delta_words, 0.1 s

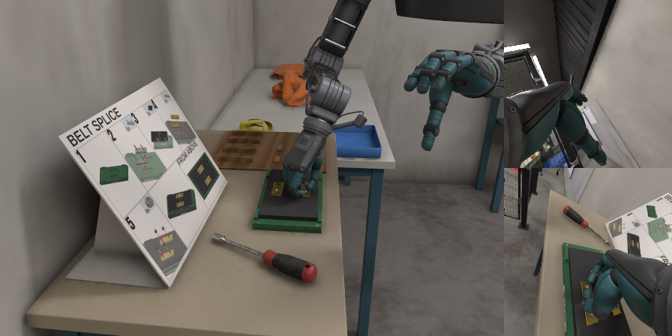R 107 457 915, 1 100 9, -69 8 -72, 5, tips 17 33 107, 18 61 109, 7 44 68, -10 42 61. L 223 179 588, -55 57 -61, 38 82 42, 96, tips 15 12 123, 21 -106 124, 4 -106 125, -13 -107 122. Base. Camera 479, -1 39 92, 100 2 0

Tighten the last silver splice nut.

R up 1 near 1 tipnear 1 ccw 29 tipright 3 open 1t500500500i500500499m500500505r500499504 L right 0 tipaway 0t500500500i500500500m500500500 B500500500
